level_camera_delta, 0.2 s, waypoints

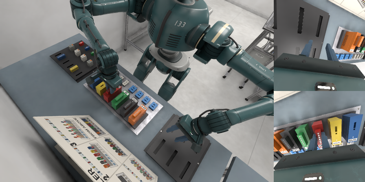R -63 588 375, 0 100 0, -75 0 67, 15. L 231 605 171, -42 91 2, -70 -34 63, 46. Base. Camera 668, 10 84 54, 99 -11 0

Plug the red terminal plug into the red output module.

R499507500500500500485 L500500500 B500500500
